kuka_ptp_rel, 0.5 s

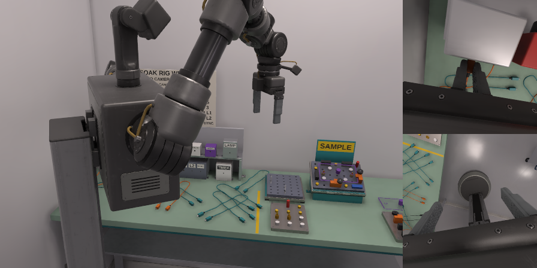R joints 153 -4 -135 101 -28 53 -160, 456 -30 559, 0 0 -100, 0 -100 0, 110. L joints 118 81 129 57 30 22 -6, 107 886 169, 11 19 -98, 87 -50 0, 12. Torso joints 922. Base. Camera -119 -993 883, 33 88 -33, 94 -35 0

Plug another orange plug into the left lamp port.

R: PTP_REL {A1 -0.09, A2 -0.16, A3 0.00, A4 -0.22, A5 -0.01, A6 0.10, A7 0.00}
L: PTP_REL {A1 -0.74, A2 1.72, A3 5.24, A4 -3.70, A5 -3.97, A6 3.84, A7 -2.60}
L: GRIP(0.0)
